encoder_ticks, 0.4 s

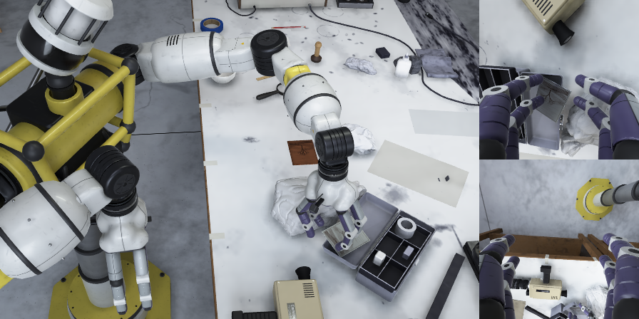R joints 125 49 -91 116 -58 102 122, 499 -300 284, 0 0 -100, -62 79 0, 202, tips 29 -117 235, 29 116 235, -29 116 235, -29 -116 235. L joints 104 23 -98 72 -80 81 -141, 883 161 103, 16 -9 -98, -97 16 -17, 73, tips 29 49 235, 29 -49 234, -29 -50 234, -29 50 235. Torso joints 580. Camera 1038 -827 1413, -30 62 -72, 89 46 3
3472,2611,1008,3373,1390,3207,3438,202,29,-117,235,29,116,235,-29,116,235,-29,-116,235,3237,2308,927,2867,1140,2974,442,73,29,49,235,29,-49,234,-29,-50,234,-29,50,235,580

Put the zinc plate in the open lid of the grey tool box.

3472,2611,1008,3373,1389,3207,3438,202,29,-117,235,29,116,235,-29,116,235,-29,-116,235,3227,2311,926,2872,1133,2963,443,73,29,50,235,29,-49,234,-29,-50,234,-29,50,235,580
